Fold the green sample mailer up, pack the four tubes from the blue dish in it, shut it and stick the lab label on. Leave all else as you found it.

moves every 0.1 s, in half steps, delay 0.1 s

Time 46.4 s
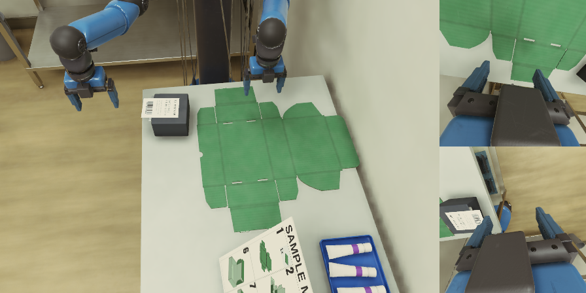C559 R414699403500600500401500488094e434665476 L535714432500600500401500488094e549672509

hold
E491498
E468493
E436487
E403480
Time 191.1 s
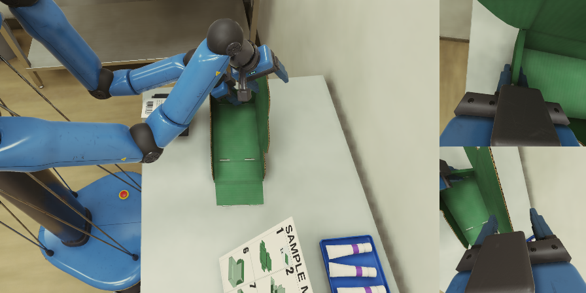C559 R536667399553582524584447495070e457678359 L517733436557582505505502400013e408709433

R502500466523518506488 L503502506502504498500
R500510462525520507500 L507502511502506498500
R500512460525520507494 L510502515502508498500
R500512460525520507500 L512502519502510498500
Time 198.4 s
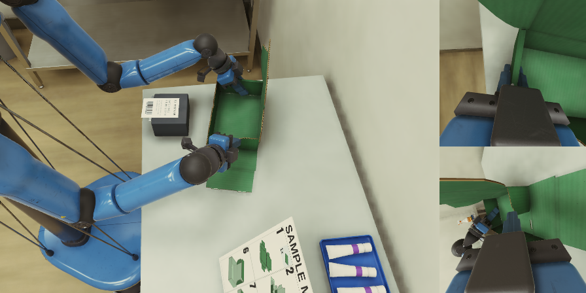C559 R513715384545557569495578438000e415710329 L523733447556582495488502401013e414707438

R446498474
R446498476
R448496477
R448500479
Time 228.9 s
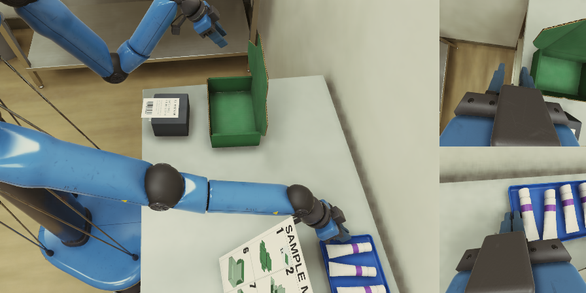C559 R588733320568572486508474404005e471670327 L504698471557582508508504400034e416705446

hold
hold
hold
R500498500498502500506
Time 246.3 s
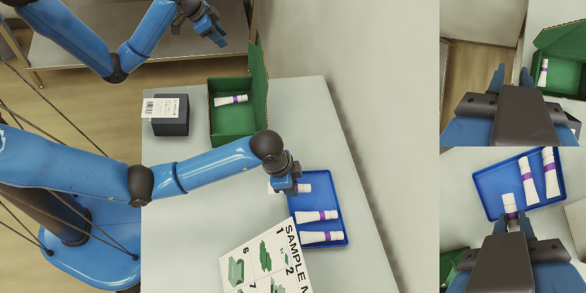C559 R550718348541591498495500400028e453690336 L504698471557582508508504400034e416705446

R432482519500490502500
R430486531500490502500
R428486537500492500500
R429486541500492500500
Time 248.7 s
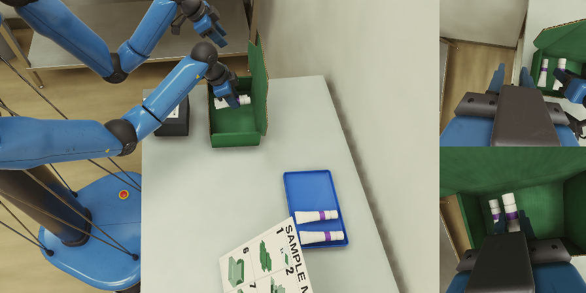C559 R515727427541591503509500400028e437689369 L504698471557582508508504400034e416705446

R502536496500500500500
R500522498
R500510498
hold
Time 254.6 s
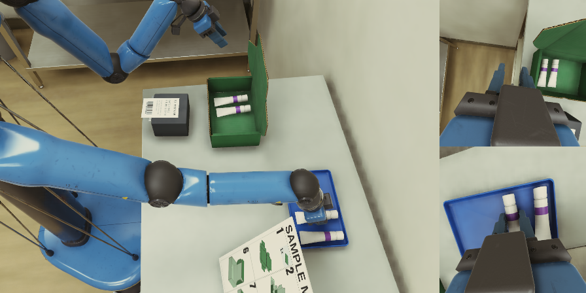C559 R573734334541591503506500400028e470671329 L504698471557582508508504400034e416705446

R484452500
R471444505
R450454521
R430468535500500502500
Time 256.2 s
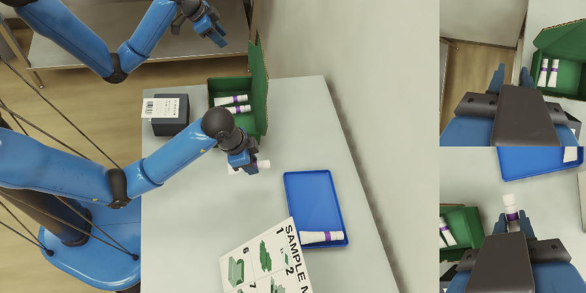C559 R524712363541591503508500400028e436701340 L504698471557582508508504400034e416705446

R472498576
R482500581
R485500585
R487498587
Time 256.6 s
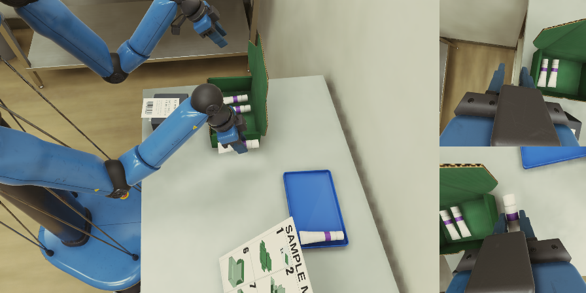C559 R517711382540592503509500400028e435699349 L504698471557582508508504400034e416705446

R485498585
R485498585
R485500583
R488502581
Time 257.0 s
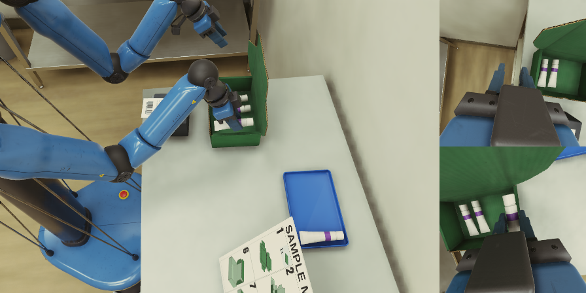C559 R514711399540592503508499400028e435697356 L504698471557582508508504400034e416705446

R501518570
R514540556
R515564532
R509578509
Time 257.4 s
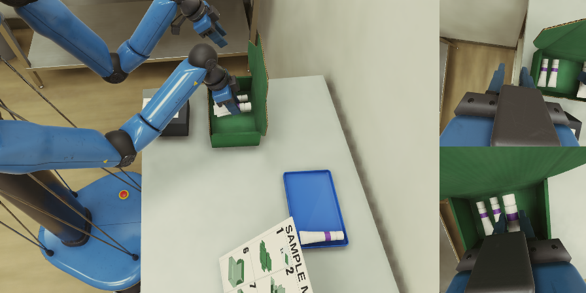C559 R515716415540592503508499400028e437692364 L504698471557582508508504400034e416705446

R506572499
R504556496
R502536498
R500522500
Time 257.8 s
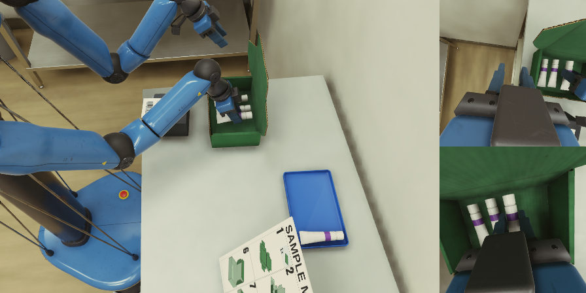C559 R516732416540592503509500400028e435694362 L504698471557582508508504400034e416705446

R500510500
hold
hold
hold
hold
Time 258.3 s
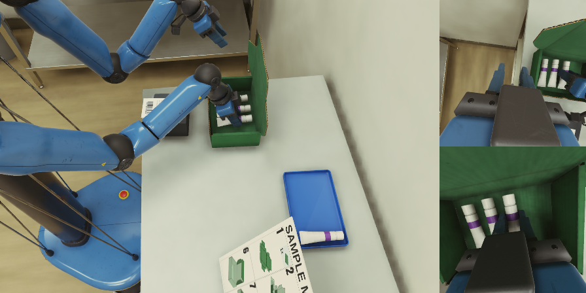C559 R516734416540592503509500400028e435694362 L504698471557582508508504400034e416705446

R498500500500500500514
R500498500500500500507
R500476500
R498450498
R494426497
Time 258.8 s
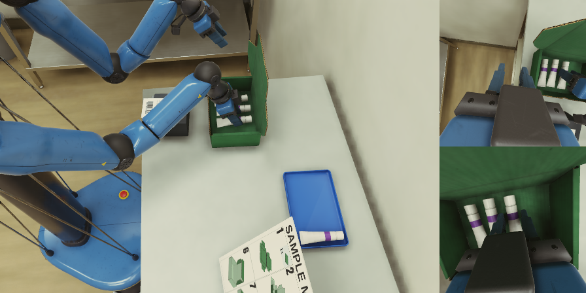C559 R516729416540592503509500400035e435694362 L504698471557582508508504400034e416705446

R491416491
R493430467
R498454439
R506480422498500500504
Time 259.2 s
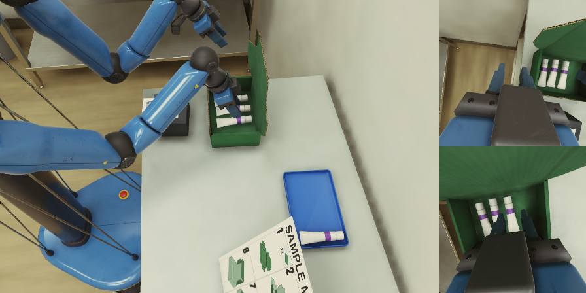C559 R515715411540591504509500400035e436693362 L504698471557582508508504400034e416705446

R512496419
R514502419498502500500
R514500419496502500500
R512502421496500500497
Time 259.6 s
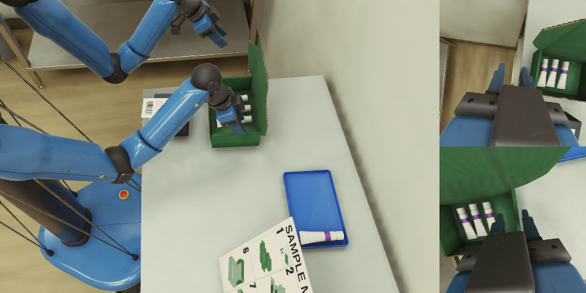C559 R518713393540591502508499400039e436697354 L504698471557582508508504400034e416705446

R514502421
R514502419498502500500
R516502419
R536506423496502500500
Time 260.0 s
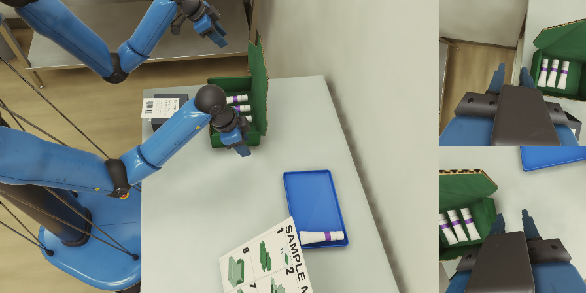C559 R521714376541591501508497400037e435700346 L504698471557582508508504400034e416705446

R558510428494502499500
R568510429492502499500
R568510427492502499500
R568510427494502499500
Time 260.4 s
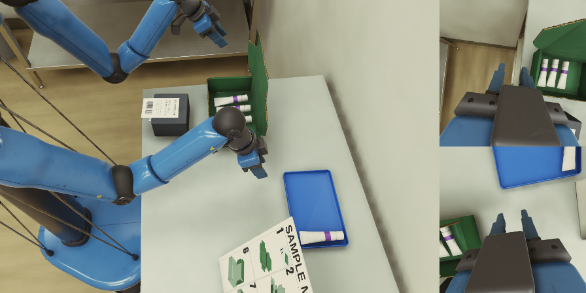C559 R535716357541591496507492401036e442697339 L504698471557582508508504400034e416705446

R566508428494502499500
R563508434
R563510440496500498500
R562510442496500498500
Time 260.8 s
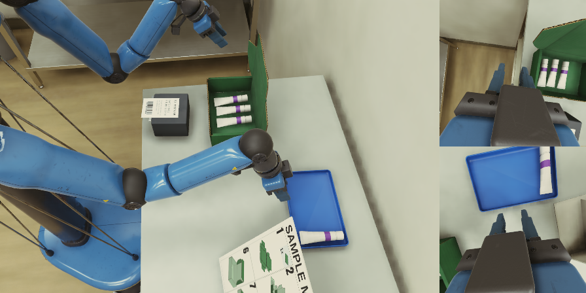C559 R549719342541591492506489401036e451692335 L504698471557582508508504400034e416705446

R562510444
R562510444498502500500
R560508442496502500500
R562508442496500498500
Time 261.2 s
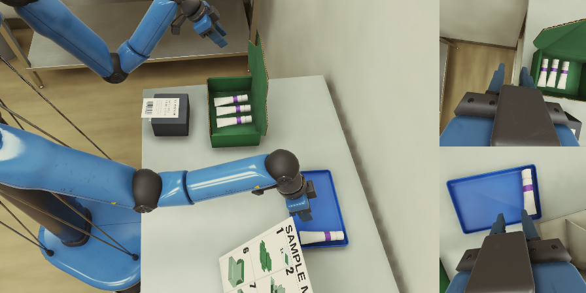C559 R561721331541591491505487401036e459685331 L504698471557582508508504400034e416705446

R560510446
R550526461
R538542478
R521542490
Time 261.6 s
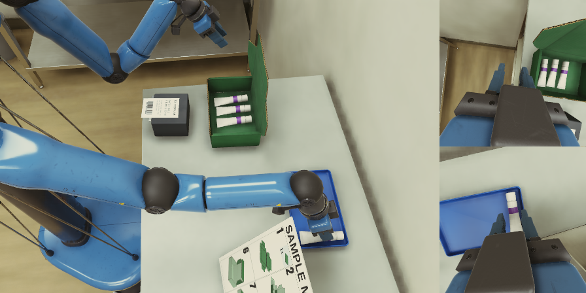C559 R574727320541591490505486401036e470671326 L504698471557582508508504400034e416705446

R506532499
R499518506
R499508510
R497506508
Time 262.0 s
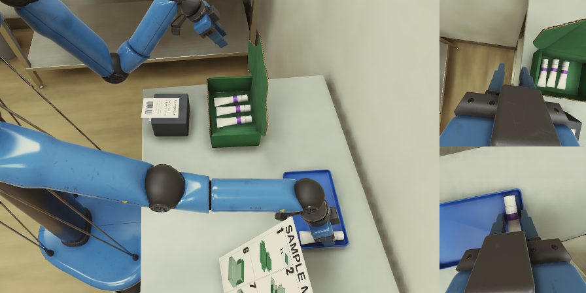C559 R575732320541590489505486401036e471669326 L504698471557582508508504400034e416705446

R498508504
R500508502
R500504502
hold
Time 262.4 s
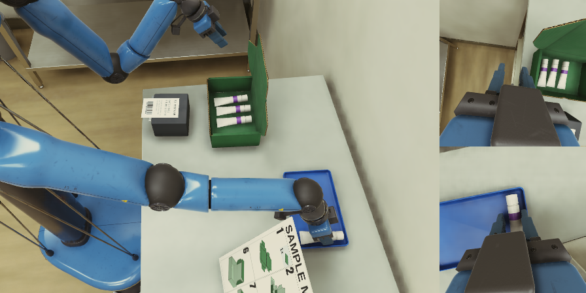C559 R575734321542590489505486401036e471669326 L504698471557582508508504400034e416705446

hold
hold
R500500500500500500496
hold
hold
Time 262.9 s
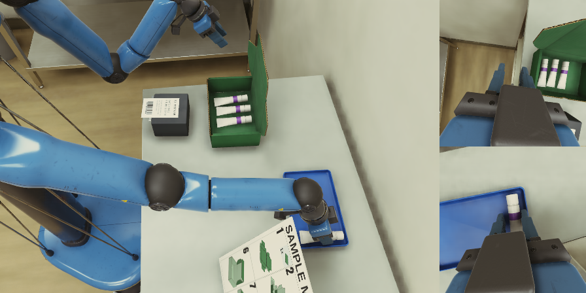C559 R575734321541590489505486401036e471669326 L504698471557582508508504400034e416705446

hold
R498498500500500500496
hold
R500500500500500500496
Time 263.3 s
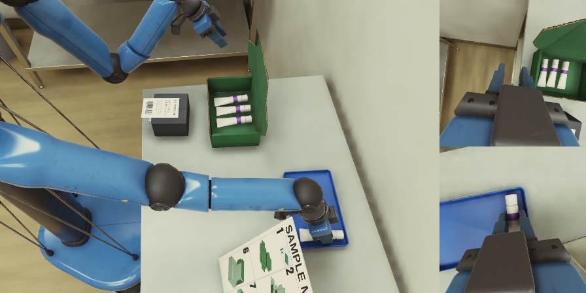C559 R575734321541590489505486401029e471670326 L504698471557582508508504400034e416705446

R500500500
R500500500500500500496
hold
hold
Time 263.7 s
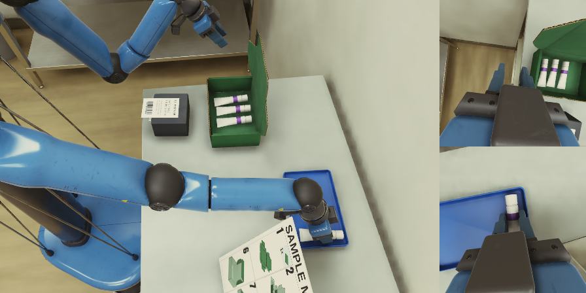C559 R575734321542590489505486401028e471669326 L504698471557582508508504400034e416705446

hold
R496482500
R494466499
R484452502
R471446507
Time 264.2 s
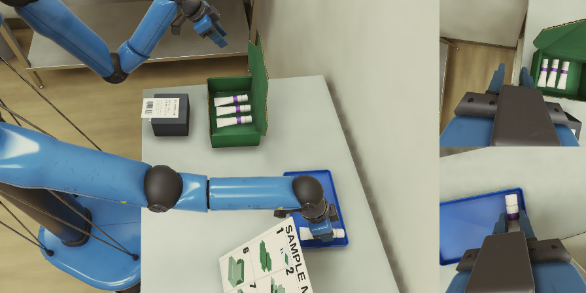C559 R573727321542590489505486401028e469673326 L504698471557582508508504400034e416705446

R455458527
R445474549
R439484560
R439484562
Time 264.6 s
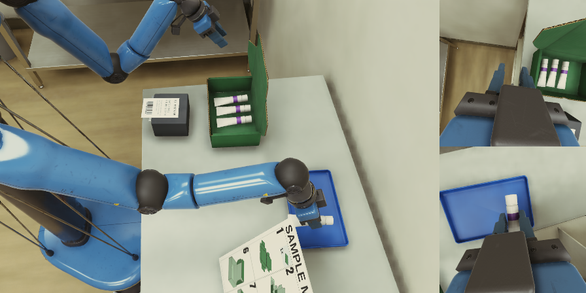C559 R564721329542590490505486401028e462682329 L504698471557582508508504400034e416705446

R439484560498498502500
R440486558
R439486560
R437484560
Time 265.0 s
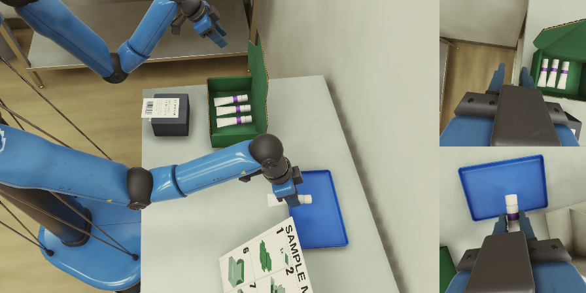C559 R550717342542590489506485401028e453690335 L504698471557582508508504400034e416705446

R432484553500498500500
R429486545
R428486539500498502500
R430486539
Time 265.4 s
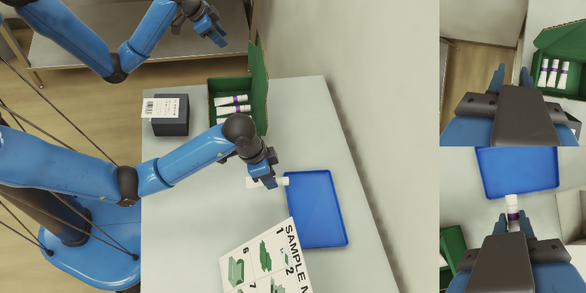C559 R533713354542590490507485401028e442698339 L504698471557582508508504400034e416705446

R441490550
R451496563
R455496570
R458494572500498500500
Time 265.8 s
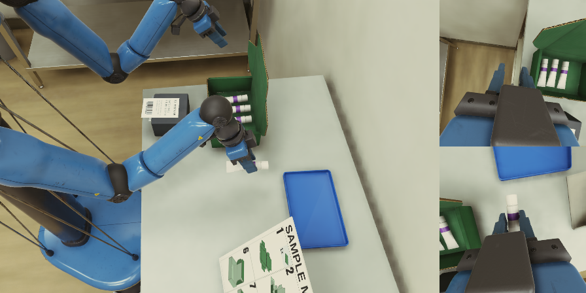C559 R523712364541590490508485401028e437700343 L504698471557582508508504400034e416705446

R470498575
R482500581
R485500583
R485500583
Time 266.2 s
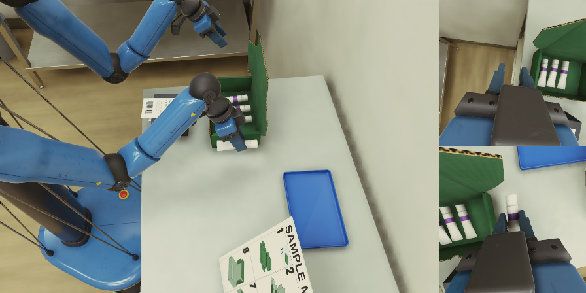C559 R517711382541590490508485401028e434699350 L504698471557582508508504400034e416705446

R485500585
R487502583
R499518568
R511538551
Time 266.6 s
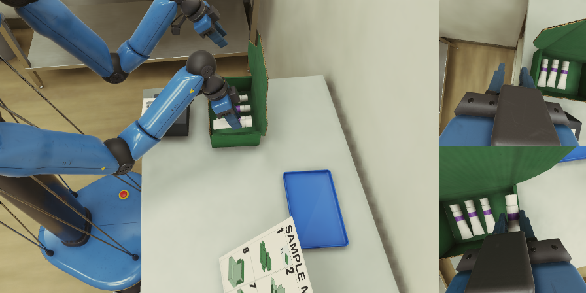C559 R515713401541590489508485402028e436694361 L504698471557582508508504400034e416705446

R513562530
R511576509
R508572499
R504556496
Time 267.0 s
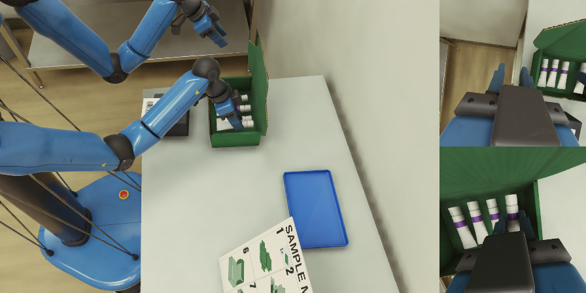C559 R517728405541590490508485402028e435695361 L504698471557582508508504400034e416705446

R502538496
R500524498
hold
R500502500
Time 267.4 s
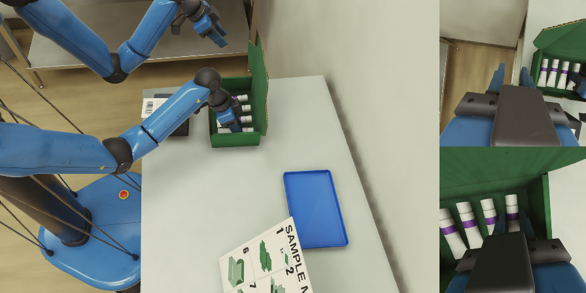C559 R517734405542590490508485401028e434696360 L504698471557582508508504400034e416705446

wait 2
R500502500500500500514
R500498500500500500506
R500476502
R499448506
R495424508
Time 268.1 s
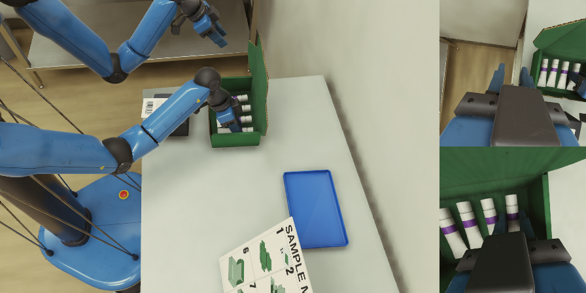C559 R517732405541590490509485401028e434695360 L504698471557582508508504400034e416705446

R490414501500500500497
R491430471
R496454439500500500497
R508480424500500498500
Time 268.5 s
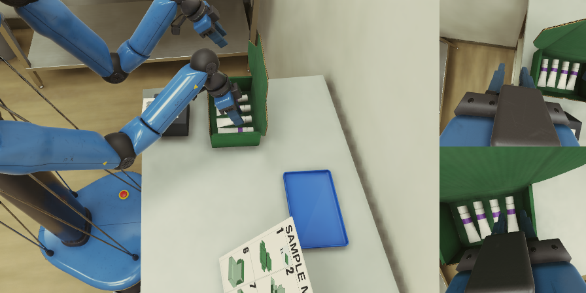C559 R516716404542590490509486401031e436694361 L504698471557582508508504400034e416705446

R516498423503500494500
R518504423503500492500
R516504425503500492497
R514504425503500492500
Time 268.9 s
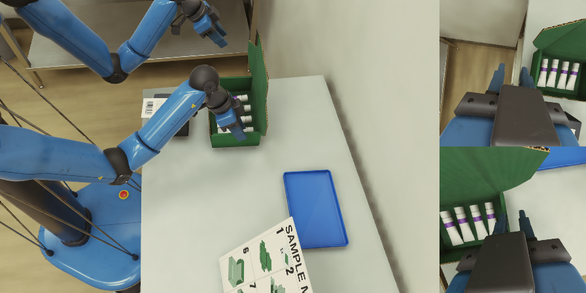C559 R519713387545589492509487401028e434699352 L504698471557582508508504400034e416705446

R518504427503500492497
R534510439503500490500
R553514455503500490500
R560518462503498490500
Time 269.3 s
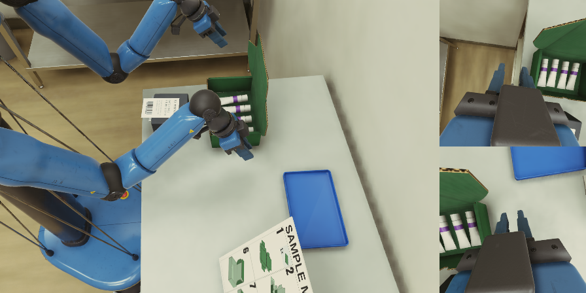C559 R525715371551586495508489401022e432702343 L504698471557582508508504400034e416705446

R562518464503498488497
R560518464503500488500
R562516466503500488500
R575522490505498488500
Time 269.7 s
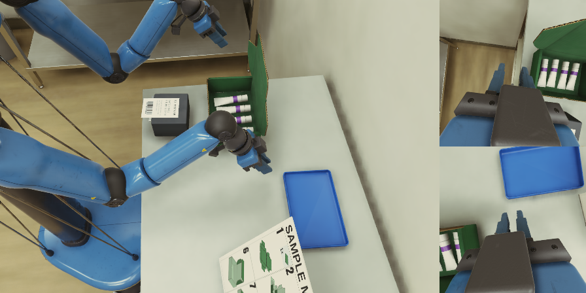C559 R539720362558581497508491401019e436701339 L504698471557582508508504400034e416705446

R589528513505498486500
R596532526505498486500
R593532530505500488503
R569528531503500492500
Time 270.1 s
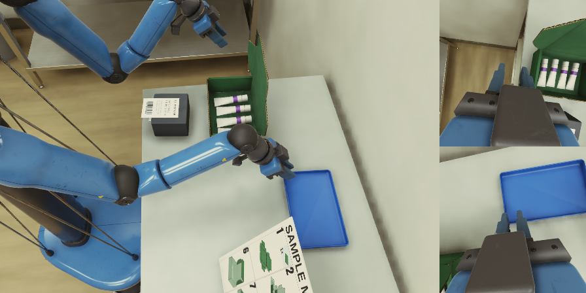C559 R559726365565576501509494401019e447694342 L504698471557582508508504400034e416705446

R539524530
R520522520
R509520511500500498497
R503516506
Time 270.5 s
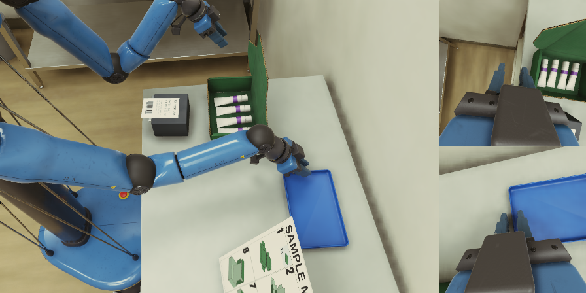C559 R567732370567575501508495400022e452689344 L504698471557582508508504400034e416705446

R500510504
hold
R500500500
R500498500500500500497
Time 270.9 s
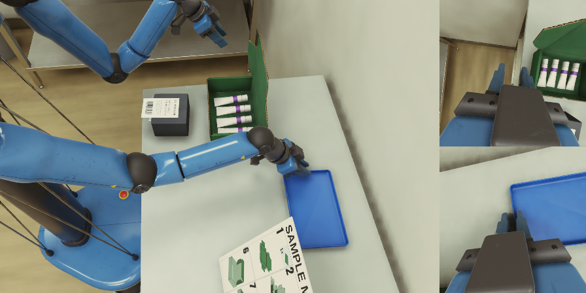C559 R567734370567574501508495400019e452689344 L504698471557582508508504400034e416705446

hold
R500500500500500500497
R500500500
R500498500500500500497
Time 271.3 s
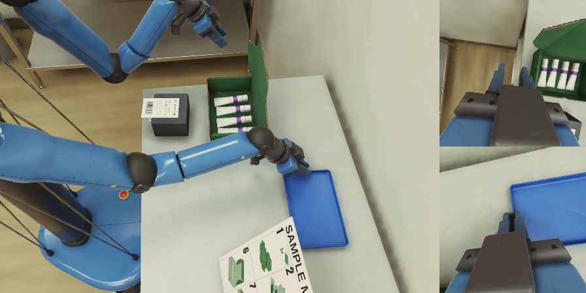C559 R568734370567574501508495400013e452689344 L504698471557582508508504400034e416705446

hold
R498500500500500500497
hold
R500500500500500500497
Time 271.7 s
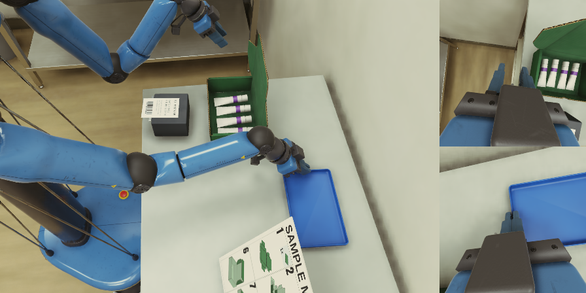C559 R567734370567574501508495400003e452689344 L504698471557582508508504400034e416705446

hold
hold
R500500496500498502507
R503500490
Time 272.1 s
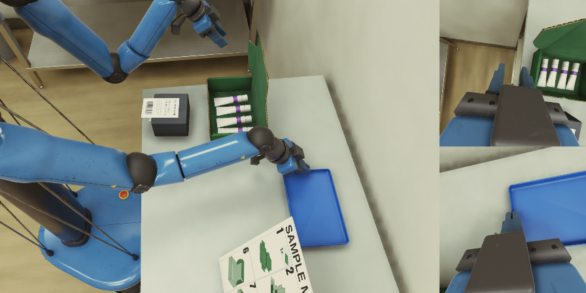C559 R567734370567574502508495400002e452689344 L504698471557582508508504400034e416705446

R508500483498498500500
R512500477
R515500469498500500500
R518500464
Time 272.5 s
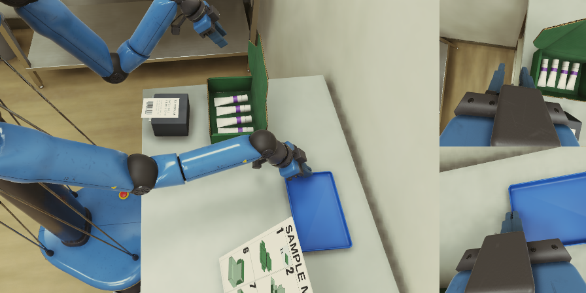C559 R569734366567574502510494401003e454688342 L504698471557582508508504400034e416705446

R520500458496500500500
R521500454492500499500
R523500452492500499500
R525500448492500499500
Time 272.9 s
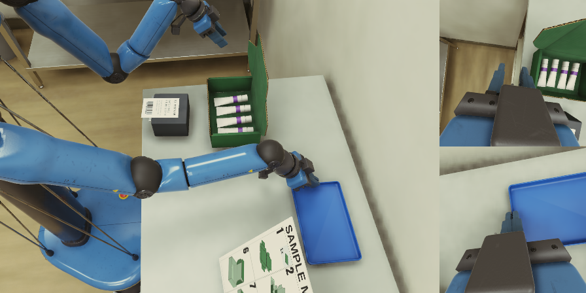C559 R573734358567574500510492401003e456686340 L504698471557582508508504400034e416705446

R526502446492500499500
R526502442492500499500
R526502442492500499500
R526502444492500499507
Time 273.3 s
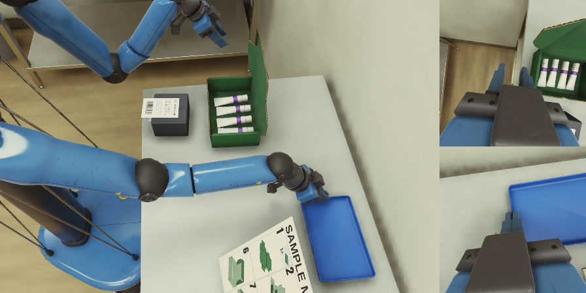C559 R580734345567574496510486402003e463681335 L504698471557582508508504400034e416705446

R526500444490500499500
R526500446492500499500
R523502448494500499500
R517502453
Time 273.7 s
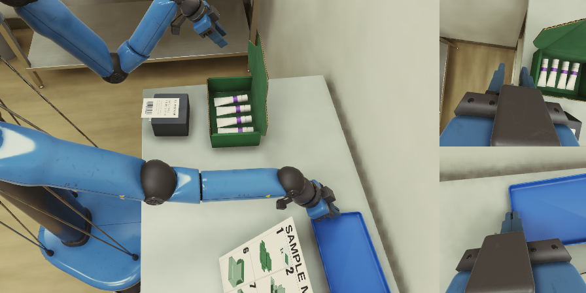C559 R585734334568573493510481402003e467676332 L504698471557582508508504400034e416705446

R511502457498500500507
R506502460
R504502464
R503502472
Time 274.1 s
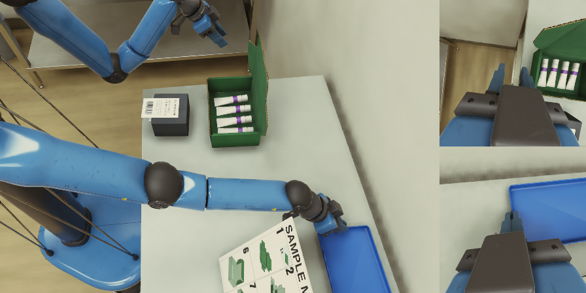C559 R588734324568573492511479403004e471670327 L504698471557582508508504400034e416705446

R502500480
R501500488
R501500494
hold
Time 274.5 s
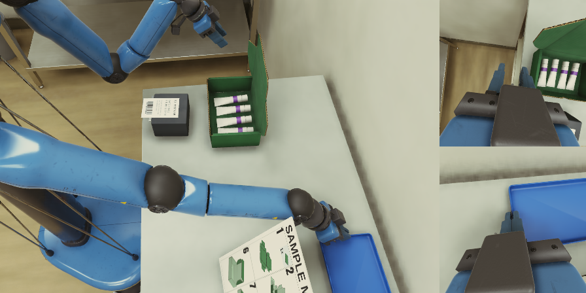C559 R588734320568573492510479403004e471670325 L504698471557582508508504400034e416705446

hold
R500498502500500500514
R500496502
R500490504
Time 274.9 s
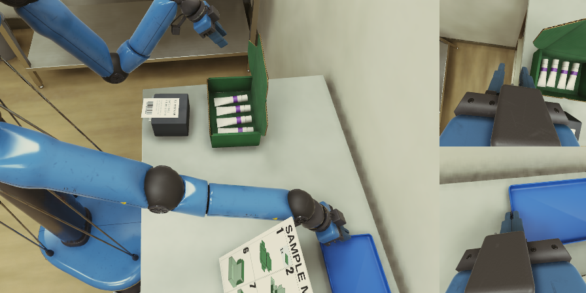C559 R588734320568573492510480403004e471670325 L504698471557582508508504400034e416705446

R500484504498500500500
hold
hold
R500498500
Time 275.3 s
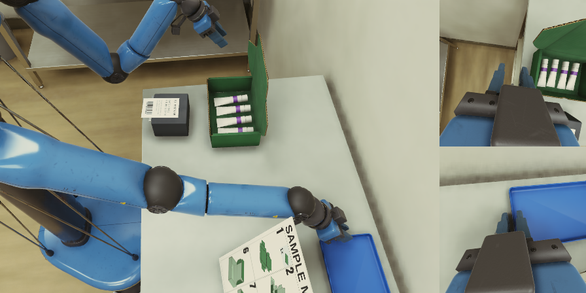C559 R588732321568573491510479403018e470671326 L504698471557582508508504400034e416705446

hold
hold
hold
R498498500 L498498500
R498488500e500490500 L498490500e500490500
